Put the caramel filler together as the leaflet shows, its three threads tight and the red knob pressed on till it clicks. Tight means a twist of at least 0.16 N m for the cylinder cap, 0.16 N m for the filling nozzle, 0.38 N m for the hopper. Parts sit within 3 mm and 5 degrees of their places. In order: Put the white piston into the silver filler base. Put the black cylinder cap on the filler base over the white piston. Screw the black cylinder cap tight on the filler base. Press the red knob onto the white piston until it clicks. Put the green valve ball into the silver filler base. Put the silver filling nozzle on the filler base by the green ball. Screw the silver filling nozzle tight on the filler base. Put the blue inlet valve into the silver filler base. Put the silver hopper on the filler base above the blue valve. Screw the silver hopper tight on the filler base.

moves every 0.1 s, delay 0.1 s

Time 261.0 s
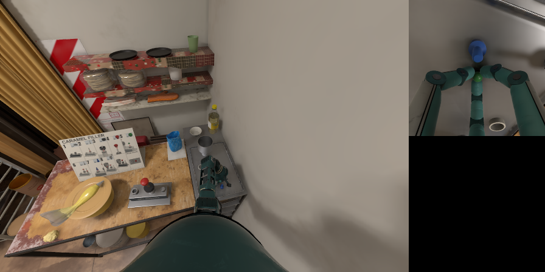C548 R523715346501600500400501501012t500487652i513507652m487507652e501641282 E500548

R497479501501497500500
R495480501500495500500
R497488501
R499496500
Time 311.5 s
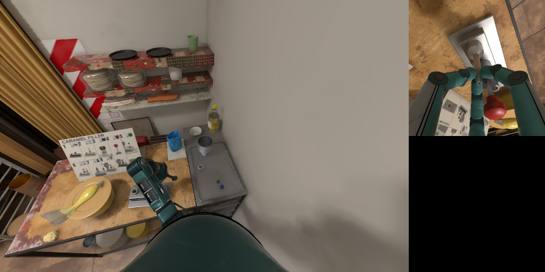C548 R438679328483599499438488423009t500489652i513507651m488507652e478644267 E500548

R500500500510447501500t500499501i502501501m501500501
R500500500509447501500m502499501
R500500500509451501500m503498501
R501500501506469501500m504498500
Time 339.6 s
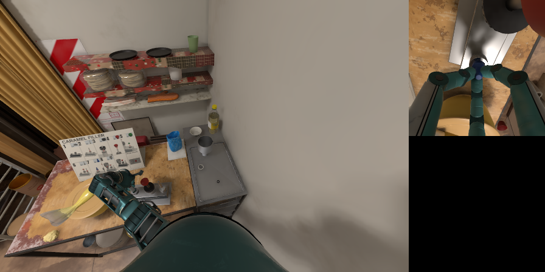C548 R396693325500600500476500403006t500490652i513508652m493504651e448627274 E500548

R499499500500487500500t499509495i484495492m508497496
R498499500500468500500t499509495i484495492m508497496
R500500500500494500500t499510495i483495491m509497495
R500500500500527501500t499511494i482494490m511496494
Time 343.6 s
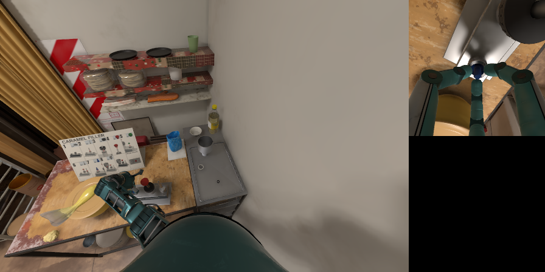C548 R396698324500600501508501400024t500480652i520511653m484509652e454632271 E500548

R501493500
R501482501
R501475501
R501474501
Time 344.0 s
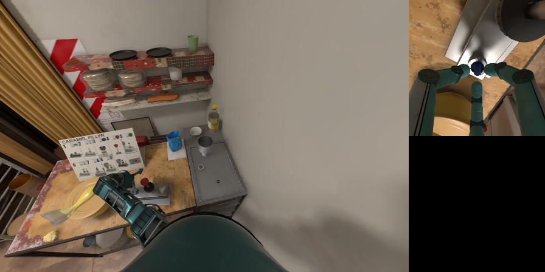C548 R397691324500600501508501400025t500479652i519511653m482510652e454632271 E500548

R501481501
R501491500
hold
hold
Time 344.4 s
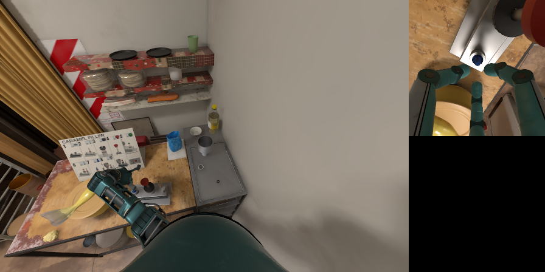C548 R397686324500600501508501400025t500479652i519511653m482510652e455632271 E500548

hold
R501486503499500499500
R502470507499501498500
R506460515500503497500
R513457522500504496500t500496501i503502500m497502501
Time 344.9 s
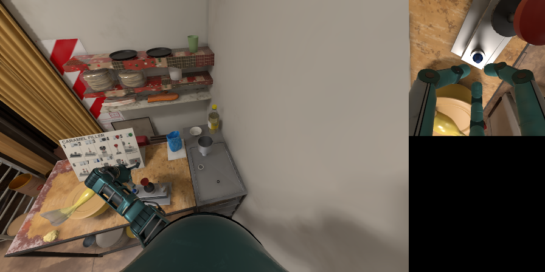C548 R398678326502600500506500400025t500479652i518511653m482510652e452630274 E500548

R522460527500504496500t500491501i508504500m492505501
R530468529500504496500t500486500i512507500m488507500
R536479531501504498500t500483500i515508500m485509500
R540490531502503500500t500482500i516509500m484509500
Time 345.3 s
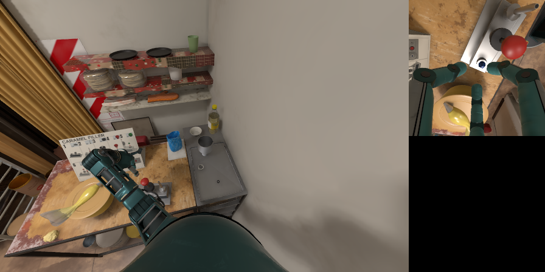C548 R411661340507600501499501400051t500465653i529517653m471517653e454626282 E500548

R542498530503502501500t500482500i516509500m484509500
R542502530503502501500t500482500i516509500m484509500
R542503529503502501500t500483500i516509500m484509500
R543504528503502501500t500483500i516509500m483510500
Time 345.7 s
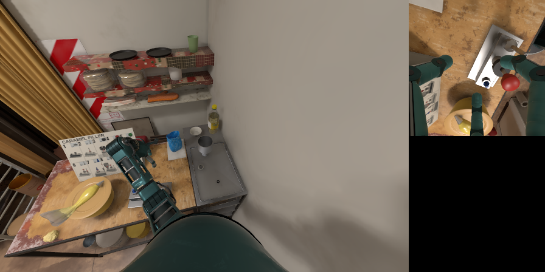C548 R427661352505600504496504400091t500445653i546527653m454526653e464630286 E500548

R543505530503502501500t500483500i516509500m484510500
R543505532503502501500t500486499i512507499m488507499
R543504533502503501500
R542502532502503501500
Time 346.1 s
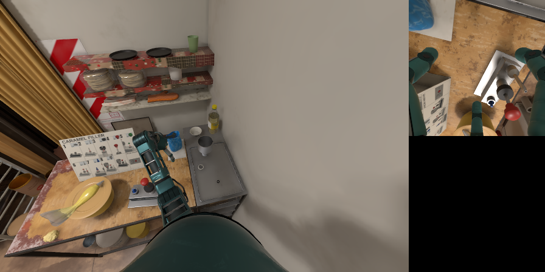C548 R448663367504600507492508401133t500424652i564537653m436537653e474631291 E500548

R543502531503502501500t500501500
R545503530503502501500t500501500
R544504530503503500500
R542505530503503500500
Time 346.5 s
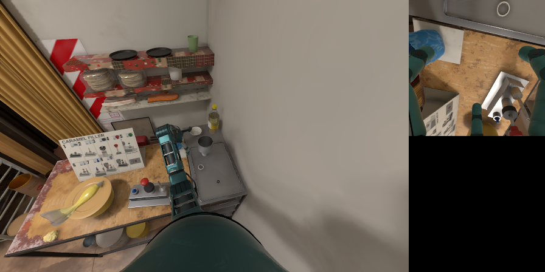C548 R467664380503599511489511401134t500425652i565538652m435538652e483629297 E500548

R542506531503502500500
R543508532503502500500
R543508533503502500500
R541509532503503500500
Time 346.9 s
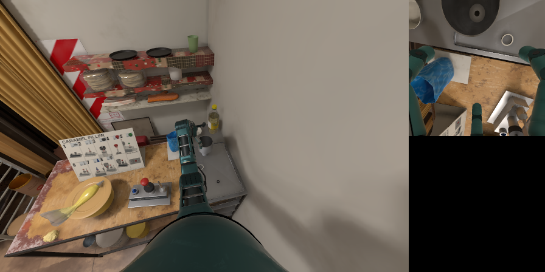C548 R484667393503599514486514402134t500425652i565538652m435538652e491624305 E500548

R537513528503503501500
R533519523503502500500
R520523514
R507523506
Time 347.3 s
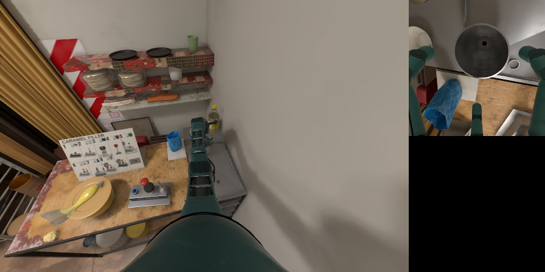C548 R499674404503599516482517403134t500425652i565538652m435538652e497616312 E500548

R500515502
hold
hold
hold
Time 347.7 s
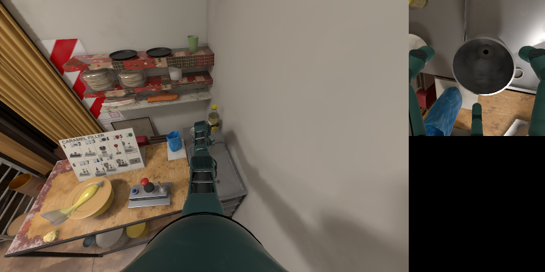C548 R500679405503598517482517403134t500425652i565538652m435538652e497615313 E500548

R502509496
R504517494
R504520496
R501517500
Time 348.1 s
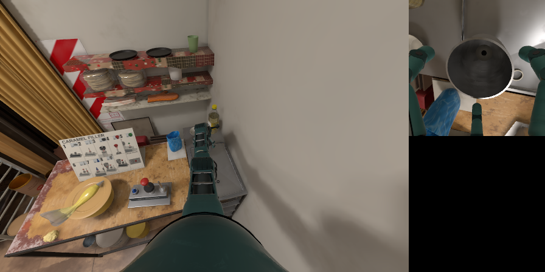C548 R501685403503598517482517403134t500425652i565538652m435538652e498615312 E500548

R500510500
hold
R500500500
Rt500503500i497498500m503498500
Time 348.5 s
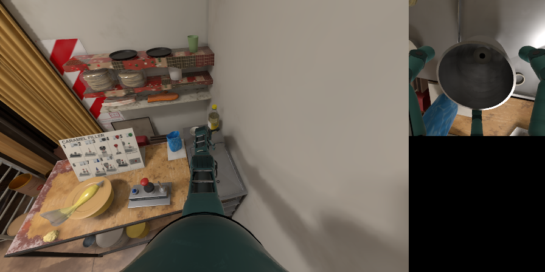C548 R501688403503598517482517403134t500425652i565538652m435538652e498614313 E500548

Rt500509500i492495500m508496500
Rt500512500i489494500m511494500
Rt500510500i489494500m511494500
Rt500506500i489494500m511494500
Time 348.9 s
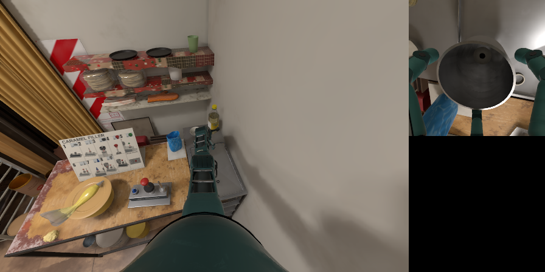C548 R501688403503598517483518403111t500435652i555532652m445532652e498614313 E500548

Rt500495501i497498501m502499501
Rt500504502i488493501m512493501
Rt500515501i477486498m524486498
Rt500522500i470483496m530482496
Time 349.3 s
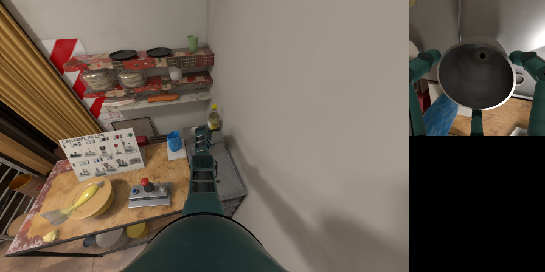C548 R501688403503598517482518403108t500434653i552530653m447530653e498614314 E500548

Rt500520500
hold
hold
R500490500
R499480498
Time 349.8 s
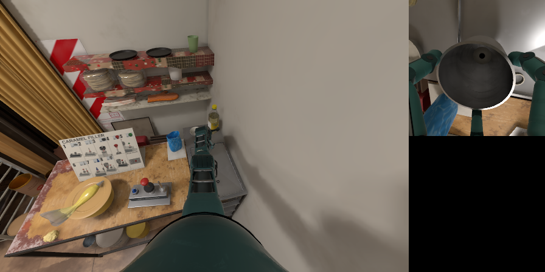C548 R501687403503599517482517403106t500435653i551530653m448530653e498615312 E500548

R496476494
R493478488500499500500
R495486490
R498494496
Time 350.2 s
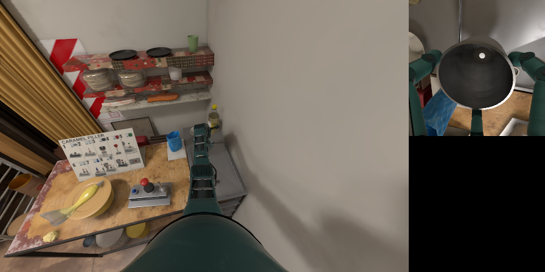C548 R499679400503598517483517403106t500435653i551529653m448530653e497622307 E500548

hold
hold
hold
hold
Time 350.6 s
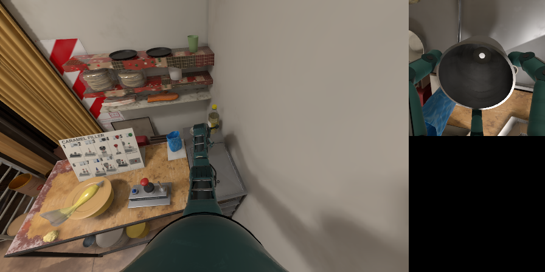C548 R499679399503599517483517403106t500435653i551529653m448530653e497622306 E500548

R500496499
hold
hold
hold
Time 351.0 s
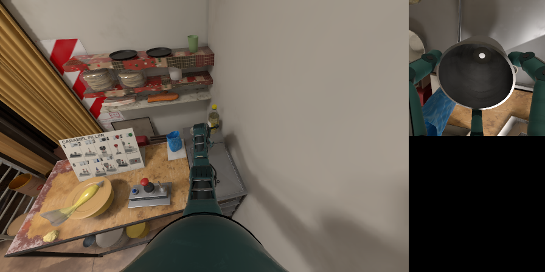C548 R499678399503599517483517403106t500435653i551529653m448530653e497622307 E500548

R494491488500499500500
R487484476500497500500
R480483464499496499500
R475482459499495499500
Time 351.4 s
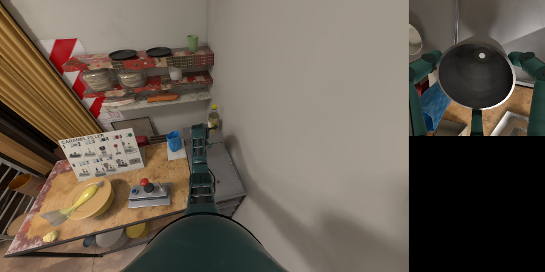C548 R494674390503599517487517402106t500435653i551529653m448530653e495630298 E500548

R470481460499495500500
R465480464499495500500
R462480468499495500500
R460480470499494500500
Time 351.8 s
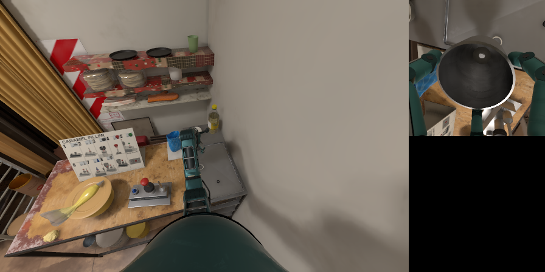C548 R480666375502599517494517402106t500435653i551529653m448530653e490637288 E500548

R458480473499494500500
R457480475500494500500
R455481475500494501500
R454483475500494501500
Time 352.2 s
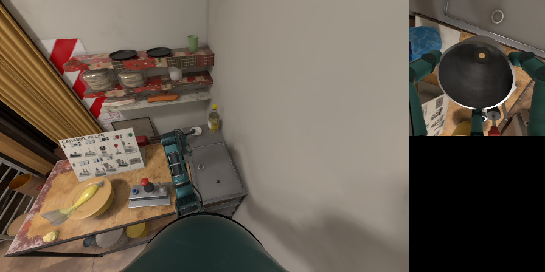C548 R459657363500599517504517402106t500435653i551529653m448530653e483638284 E500548

R453483476500494501500i471485496m530484496
R452482477500494501500i471485496m530484496
R452481479500494501500i471485496m530484496
R451482480501494501500i471485496m530484496
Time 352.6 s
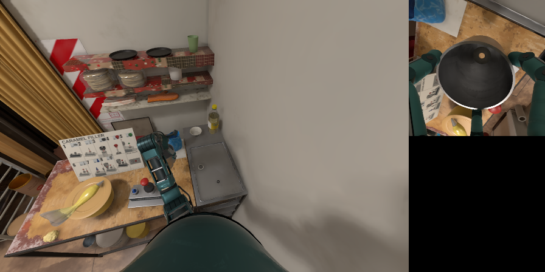C548 R440650354498598518512518402106t500435653i551529653m448530653e473636283 E500548

R452483478501494501500i471485496m530484496
R453485476501494501500i471485496m530484496
R455487475501494501500i471485496m530484496
R457490473500494501500i471485496m530484496
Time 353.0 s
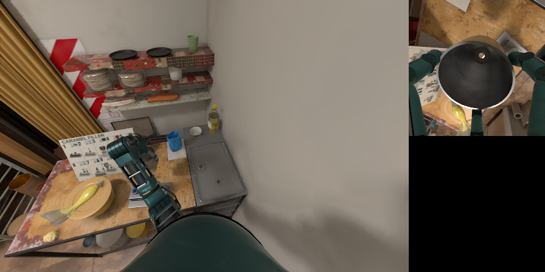C548 R419645344495598519521520404106t500435653i551529653m448530653e462633280 E500548

R460495470499494500500i471485496m530484496
R463503466499493500500i471485496m530484496
R468512463499493500500i471485496m530484496
R475520463499494499500i471485496m530484496
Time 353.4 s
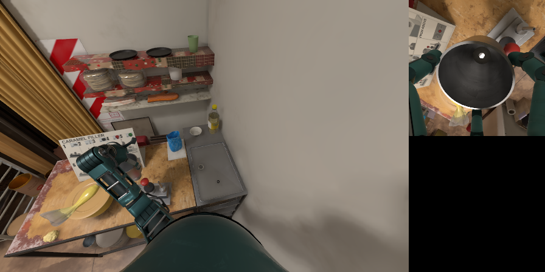C548 R403646330494598517530518406105t500435653i551529653m448530653e456632273 E500548

R486523476i471485496m530484496
R495523490i471485496m530484496
R499514498i471485496m530484496
Ri471485496m530484496
